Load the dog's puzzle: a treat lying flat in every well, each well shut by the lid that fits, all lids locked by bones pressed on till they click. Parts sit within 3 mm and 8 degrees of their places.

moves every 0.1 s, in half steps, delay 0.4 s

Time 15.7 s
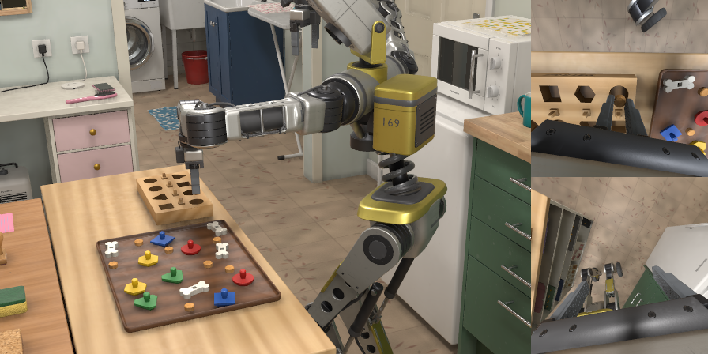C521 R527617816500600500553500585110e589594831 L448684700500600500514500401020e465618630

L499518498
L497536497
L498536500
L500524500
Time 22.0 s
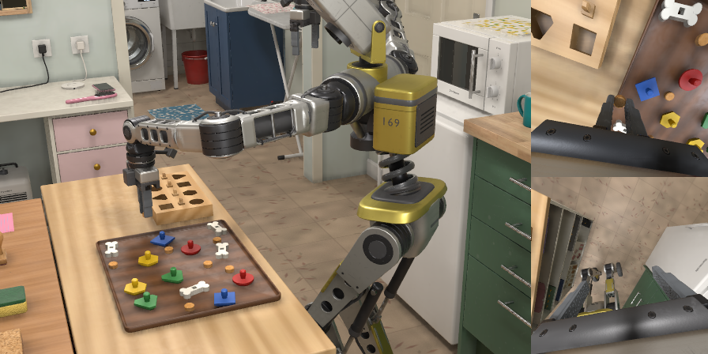C521 R527617816500600500553500585110e589594831 L422685668500600499547500412020e473620619

L511506538
hold
L501500502
hold
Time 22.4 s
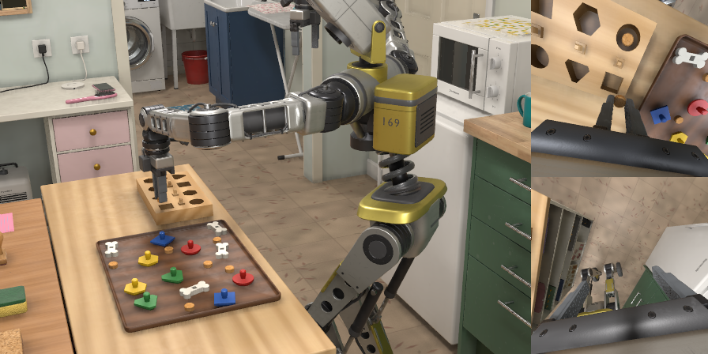C521 R527617816500600500553500585110e589594831 L428684688500600499547499412020e466618628

hold
L499518498
L499534498
L498532500
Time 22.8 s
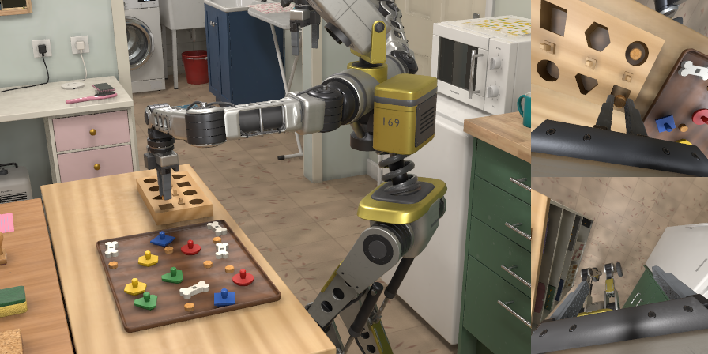C521 R527617816500600500553500585110e589594831 L429685693500600499547500412020e465618631

L500522500
L500510500
L500504500
hold
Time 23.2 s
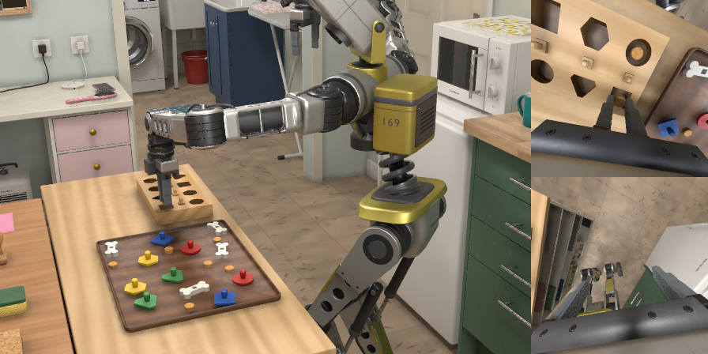C521 R527617816500600500553500585110e589594831 L429689692500600499547499412020e464620631

hold
L500500500500500500515
L500500500500500500513
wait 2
L500488500
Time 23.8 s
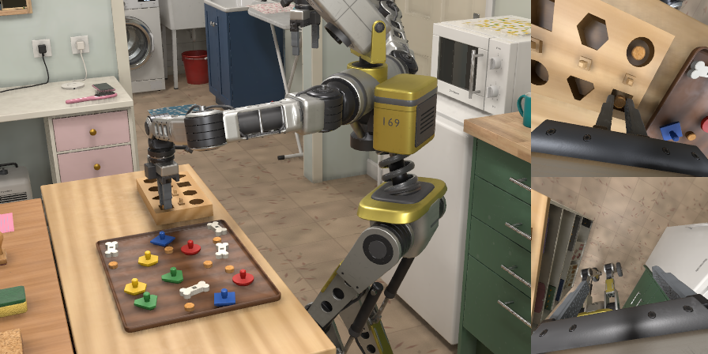C521 R527617816500600500553500585110e589594831 L429691692500600499547500412020e464620632

L500466500
L509460490500494500500
L526478471500486500500
L546492450500474500500
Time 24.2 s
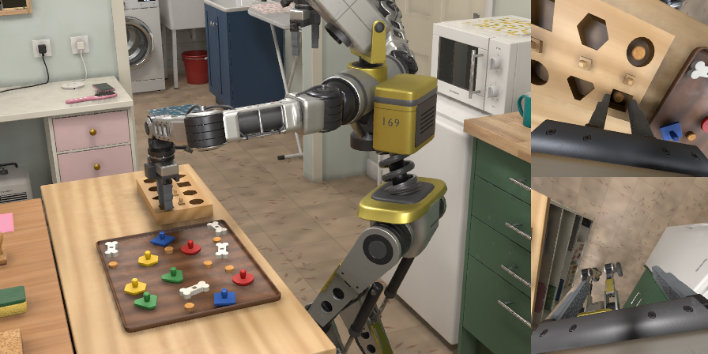C521 R527617816500600500553500585110e589594831 L429691692500600500547500412033e464620632

L565494430500464500500
L577498416502456500500
L585512408500452500500
L587522406500452498500
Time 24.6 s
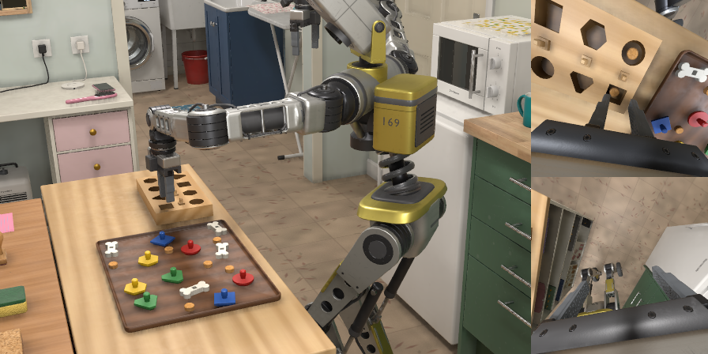C521 R527617816500600500553500585110e589594831 L431685690500600499551500414033e466619628

L584524410500454498500e611514429
L571520423500460498500e602514445
L554516441498470500500e579512466
L534512463498482500500
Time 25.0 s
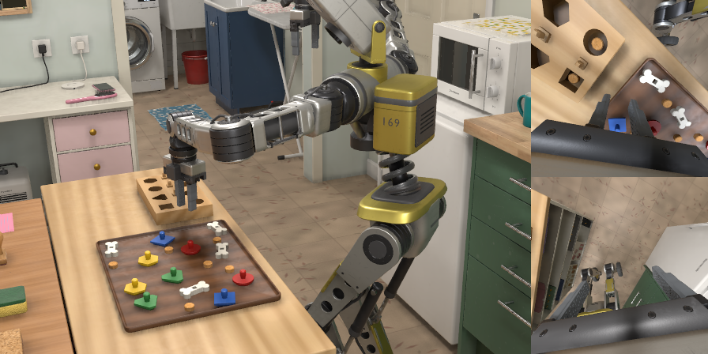C521 R527617816500600500553500585110e589594831 L447686672499600500575501434033e482621609

L514506485
L503502497500498498500
hold
hold
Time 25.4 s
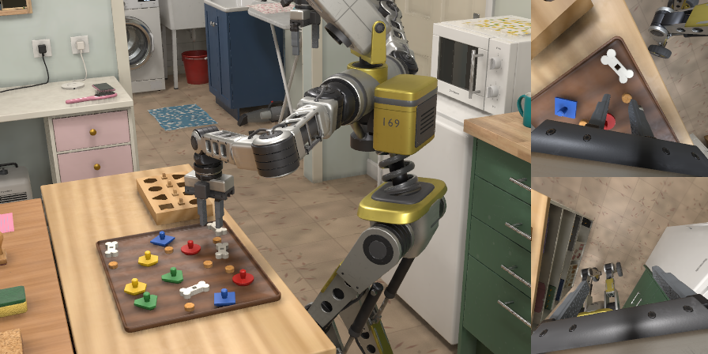C521 R527617816500600500553500585110e589594831 L463690655499600500591501460033e504624597

L500520500
L500538500
L500536500
L500522500
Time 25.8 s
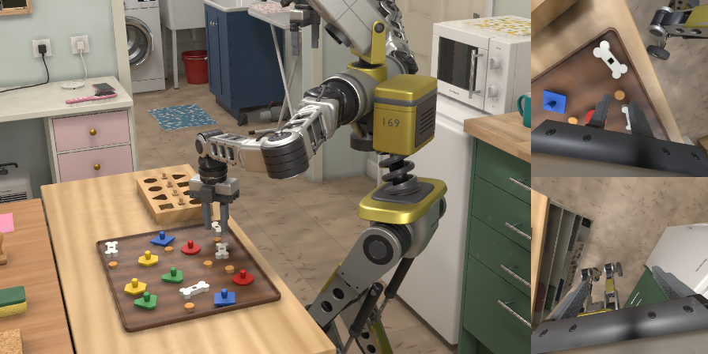C521 R527617816500600500553500585110e589594831 L465691653500600500593500463033e507624596

L500510500
L500504498
hold
hold
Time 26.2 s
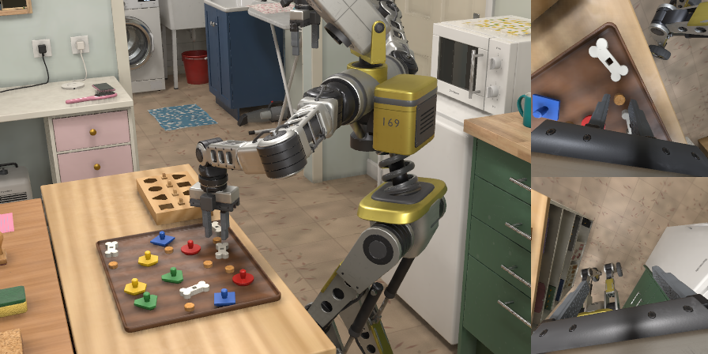C521 R527617816500600500553500585110e589594831 L465697653500600500593500463033e505623596

L500500502500500500483
hold
L500500500
hold
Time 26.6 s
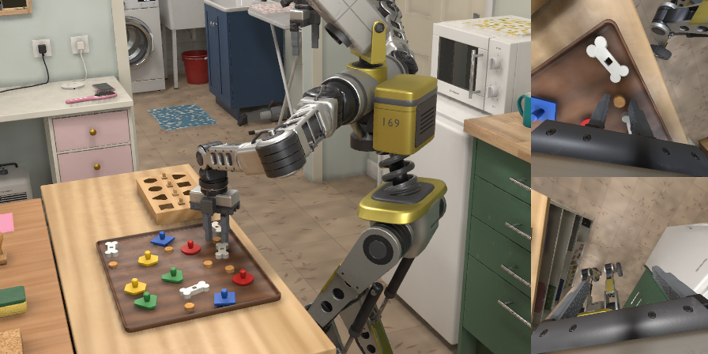C521 R527617816500600500553500585110e589594831 L465698653500600500593500463033e505623596

L500494500
L500470500
L499446504500498500500
L492452523500492500500
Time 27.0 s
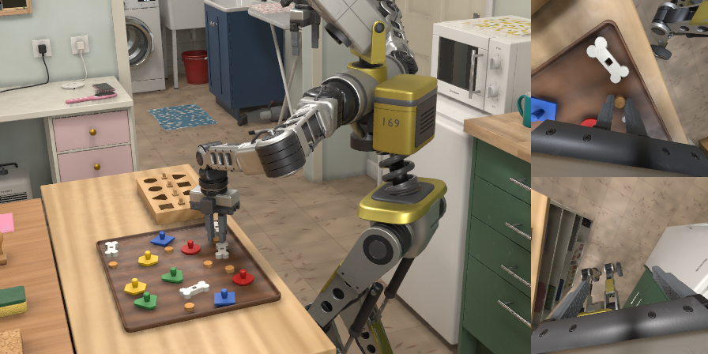C521 R527617816500600500553500585110e589594831 L465698653500600500593500463020e505623596

L482470547498482500500
L470480577498472500500
L463480600500466500500
L459474613502460500500
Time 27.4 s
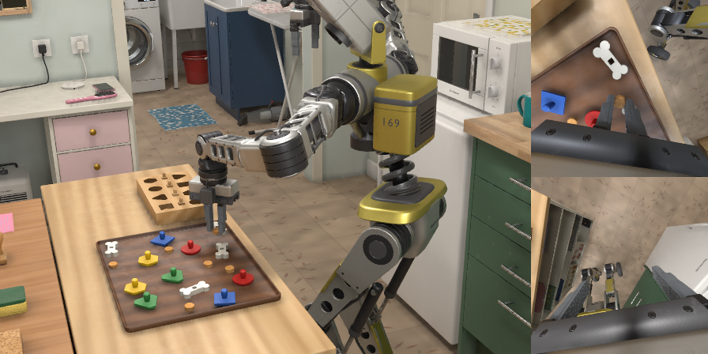C521 R527617816500600500553500585110e589594831 L465690654500600500593500464020e506623596

L456472619502456500500
Re500500500 L455482623502456500500e402476603
L455496623500456500500
L457506615500458502500
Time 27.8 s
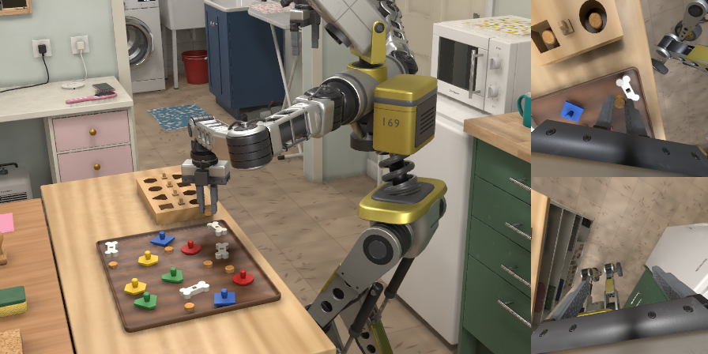C521 R527617816500600500553500585110e589594831 L458685672500600499599500485020e489622604

L463512606501460502500
L470512585502468500500
L477508560502478500500
L486504530501488502500
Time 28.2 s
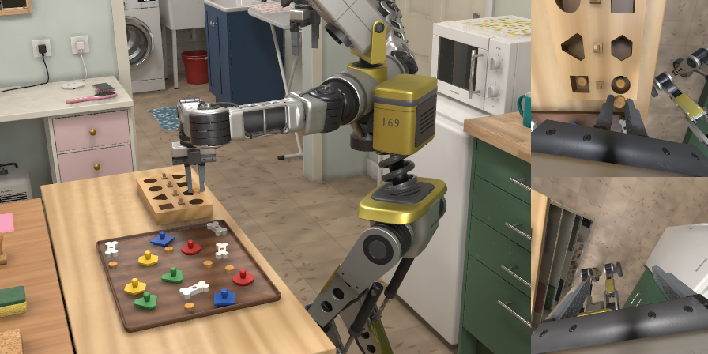C521 R527617816500600500553500585110e589594831 L448682699501600499598499519020e467617627

L496502509
hold
hold
L500518498
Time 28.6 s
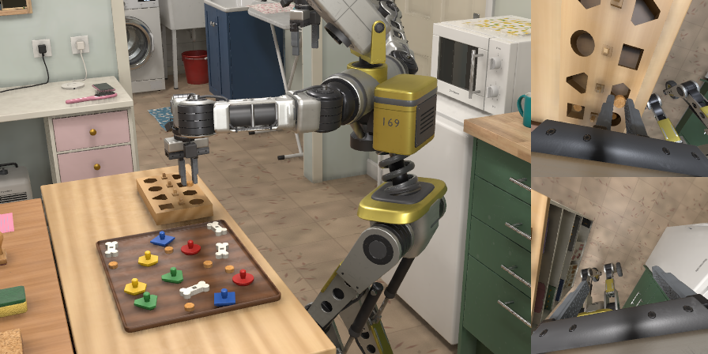C521 R527617816500600500553500585110e589594831 L442684715500600500592500539020e459618645

L500536498
L500536498
L500522500
L502510500
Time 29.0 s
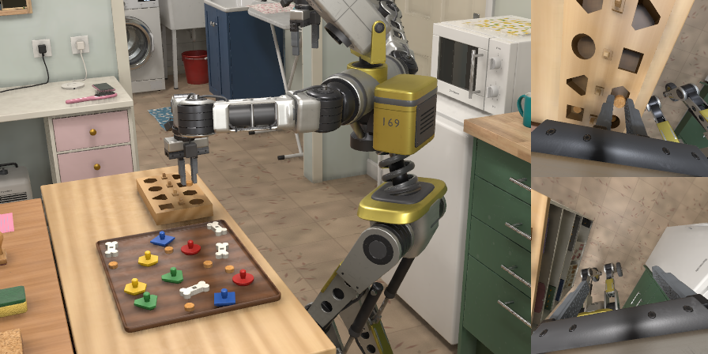C521 R527617816500600500553500585110e589594831 L442685716499600500592500539020e458618646

hold
hold
L500500500500500498515
L500500500500500498513
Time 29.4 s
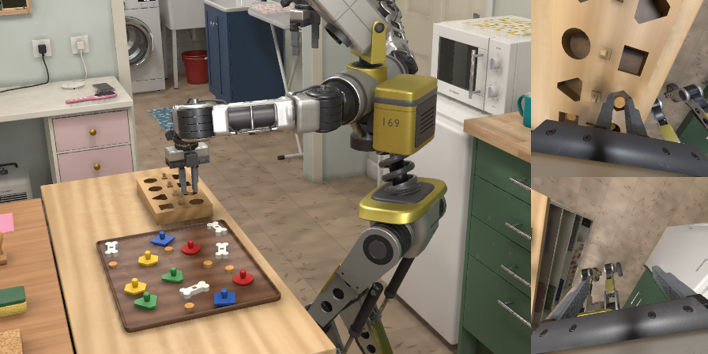C521 R527617816500600500553500585110e589594831 L442691715500600500592500539020e458621647

hold
hold
L500488500
L500466500
L499460487500498500500
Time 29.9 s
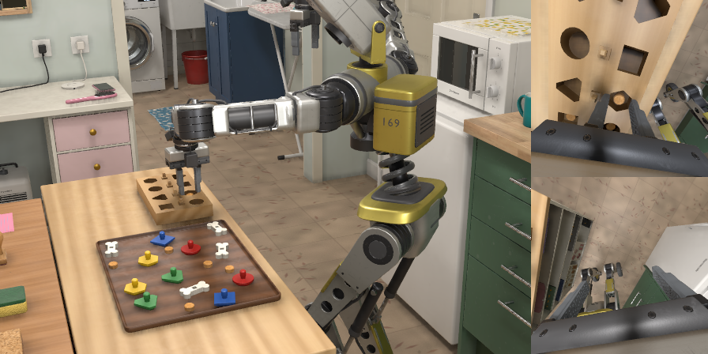C521 R527617816500600500553500585110e589594831 L442691715500600500592500539034e458621647

L498478467498492500500
L495492439500486500500e519490447
L493494414500482500500
L493490397500480500500
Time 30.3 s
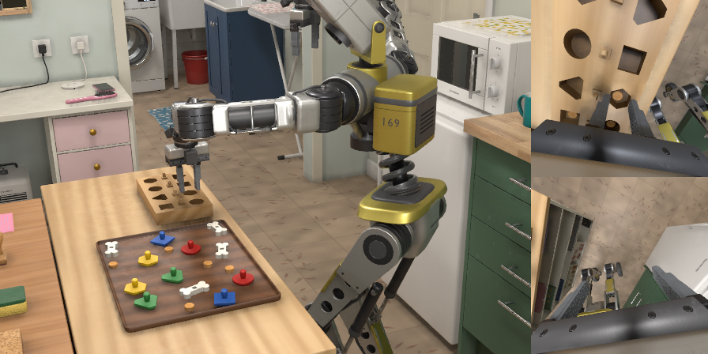C521 R527617816500600500553500585110e589594831 L442688716500600500592500539033e458620646

L491492386500478500500
L491498380498476500500
L493508381498476500500
L493516381500476500500
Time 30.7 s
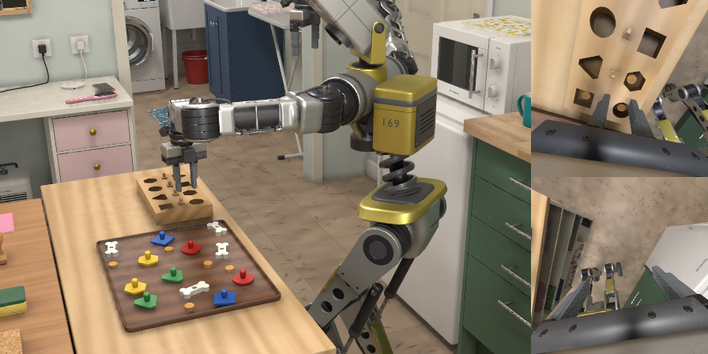C521 R527617816500600500553500585110e589595831 L441685703500600500588500548033e463618635

L493520381500476500500
L492522385498476500500
L492520391498478500500
L492516407500480500500
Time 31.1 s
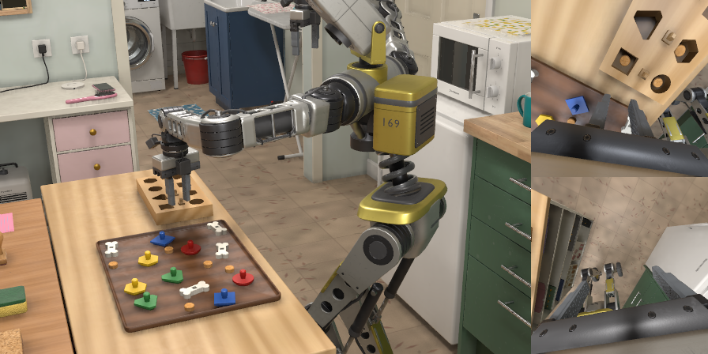C521 R527617816500600500553500585110e589595830 L439684678500600500578500563033e475620616

L495514429500486500500
L497510456498492500500
L497504481
hold
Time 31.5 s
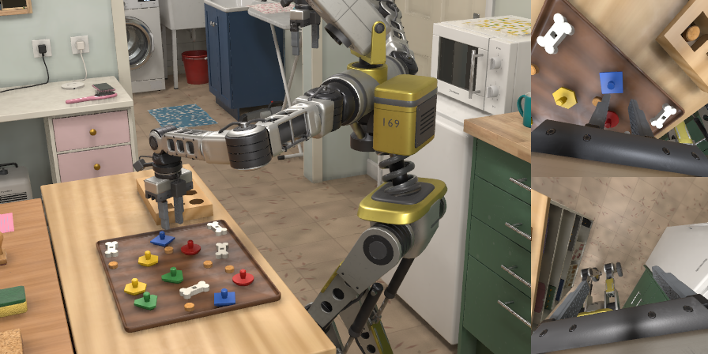C521 R527617816500600500553500585110e589595831 L438688655500600500567500574033e490622604

hold
hold
L500520502
L501538502
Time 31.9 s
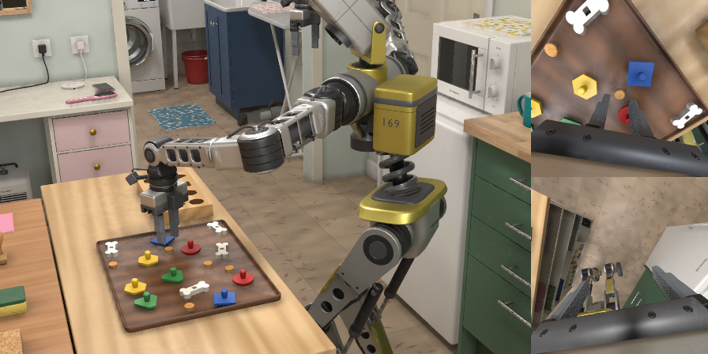C521 R527617816500600500553500585110e589595831 L437691642501600500560500580033e495622601

L502536500500498500500
L500524498
hold
hold
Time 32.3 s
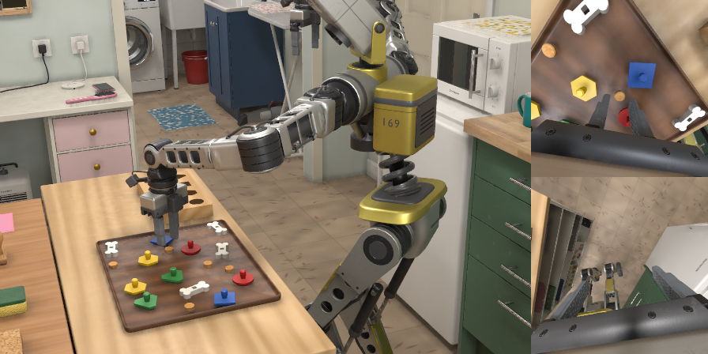C521 R527617816500600500553500585110e589595831 L437694642501600500560500580033e494622601

hold
L500500500500500500483
hold
hold
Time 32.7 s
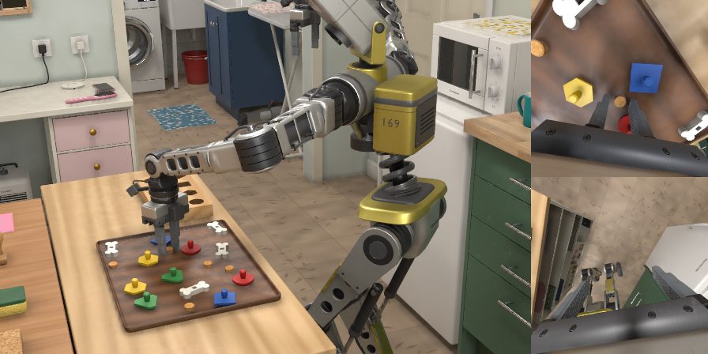C521 R527617816500600500553500585110e589595831 L437698642500600500559500580033e493622602

hold
L500484500
L500456500
L497446514502504500500
L493460537500508500500
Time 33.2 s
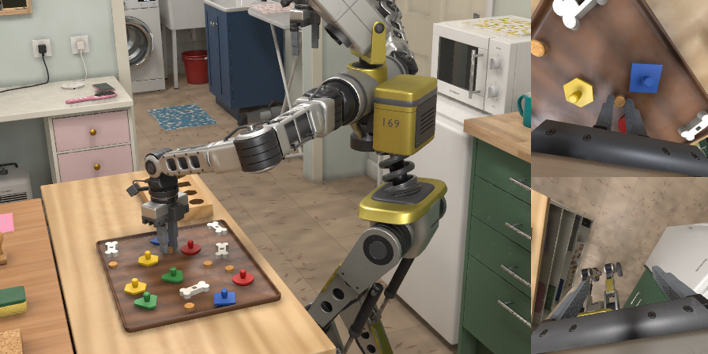C521 R527617816500600500553500585110e589595831 L437698642500600500559500580020e493622602

L487476569500516500500
L480480596500522500500
L476476613500526500500e424490557
Re502498500 L473470623500528500500e418480572
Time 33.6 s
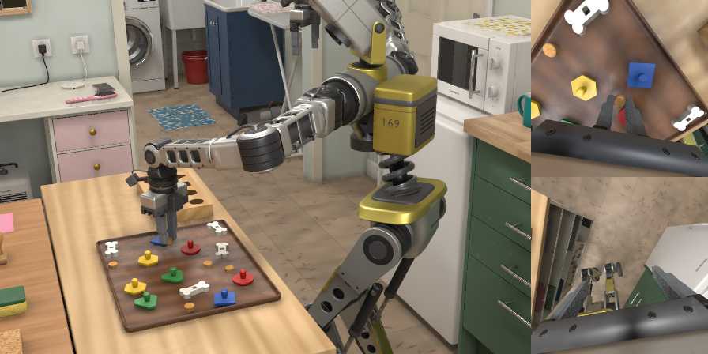C521 R527617816500600500553500585110e589595831 L437691643500600500560500580020e494622601

L474476629500528500500
L471490631500530502500
L474504628502530500500
L476510620502526500500
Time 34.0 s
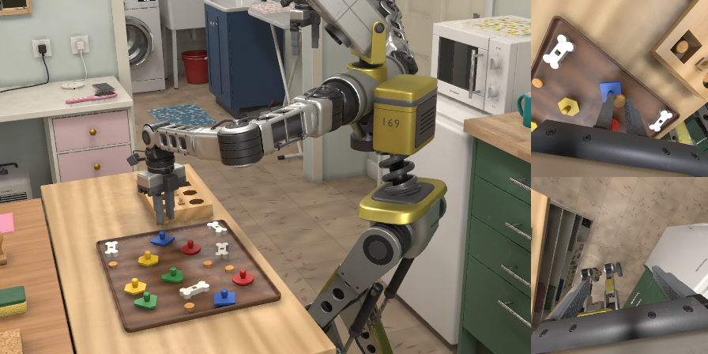C521 R527617816500600500553500585110e589594831 L433685662500600500572500570020e482621610

L479510602502522500500
L484510579502518500500
L490506549501512502500
L495502519
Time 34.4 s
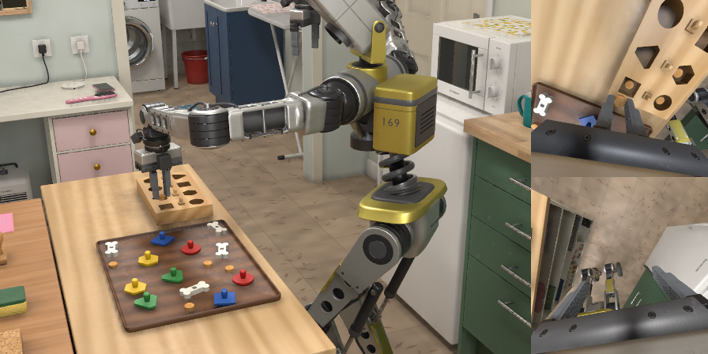C521 R527617816500600500553500585110e589594831 L427683690500600499585500552020e465618630

hold
hold
L500500500
L500510500
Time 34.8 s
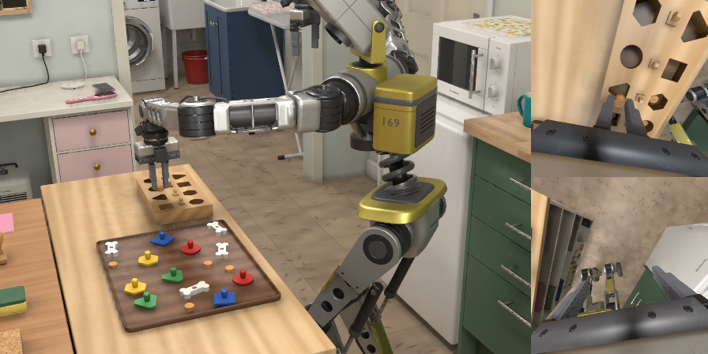C521 R527617816500600500553500585110e589594831 L424684708500600500592500540020e459619646

L500528500
L500536500
L500530500
L500518498e497500503
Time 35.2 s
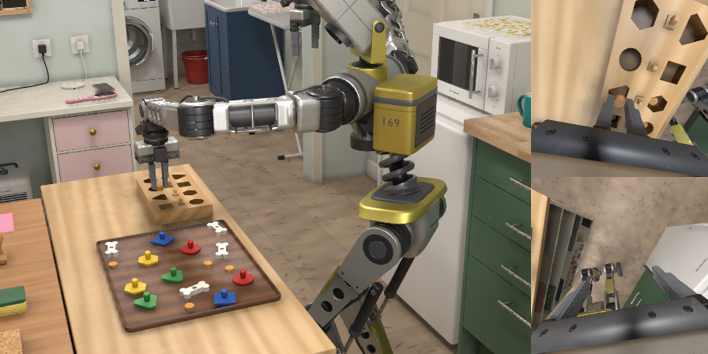C521 R527617816500600500553500585110e589594831 L423684708499600500592500540020e458619646

hold
hold
hold
L500500500500500498514
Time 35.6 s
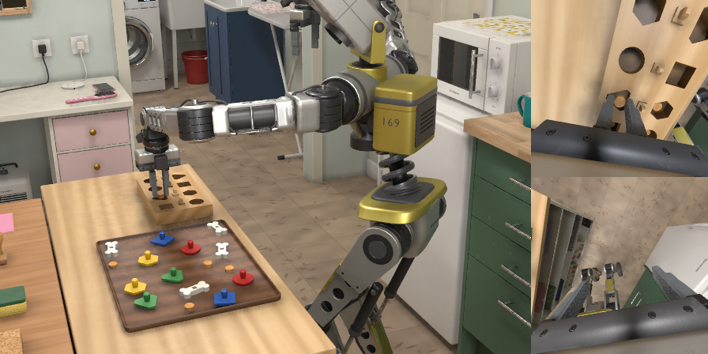C521 R527617816500600500553500585110e589594831 L423691708500600500592500540020e458621647

L500500500500500498513
hold
hold
L500484500
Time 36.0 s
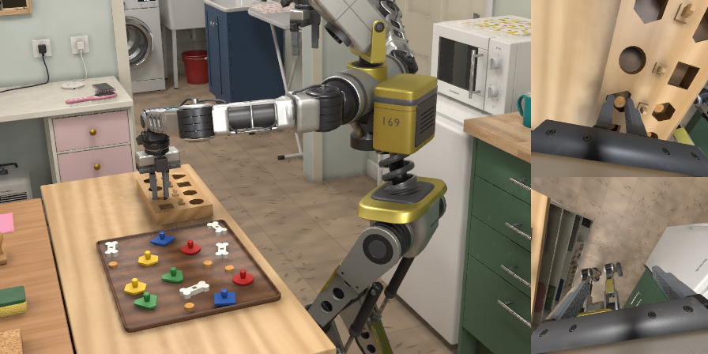C521 R527617816500600500553500585110e590594831 L423691708500600500592500540020e458620647

L500456500
L500452500
L500476500
hold
